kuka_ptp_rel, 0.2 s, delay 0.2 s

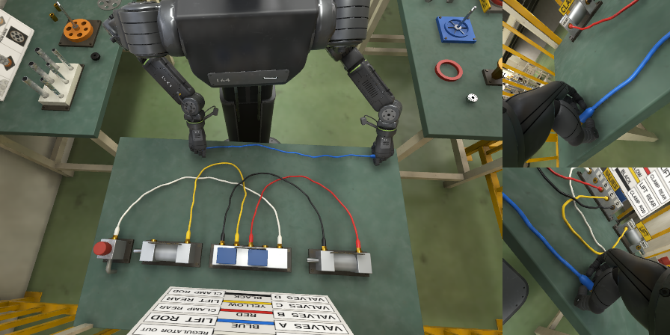R joints -56 33 -29 118 -55 -40 71, 114 -191 0, 1 -11 -99, 100 10 0, 10, tips 15 23 90, 14 56 91, 6 36 62, -8 34 55, -18 33 50. L joints -42 14 39 95 68 -43 -64, 184 483 1, 1 11 -99, -100 8 0, 11, tips 15 -23 91, 14 -57 92, 6 -37 62, -8 -34 56, -18 -33 50. Torso joints 892. Base. Camera 546 -10 950, -34 1 -94, 5 100 -1

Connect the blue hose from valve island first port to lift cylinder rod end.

R: PTP_REL {A1 0.02, A2 0.01, A3 0.05, A4 -0.11, A5 -0.03, A6 0.09, A7 0.09}
R: GRIP(8.0)
R: SET_thumb({thumb_x 0.1, thumb_y 3.1, thumb_z -0.1})
R: SET_index({index_x 0.4, index_y -2.0, index_z 0.8})
L: GRIP(9.0)
L: SET_thumb({thumb_x -0.2, thumb_y -2.5, thumb_z 0.4})
L: SET_index({index_x -0.2, index_y 3.2, index_z 0.3})
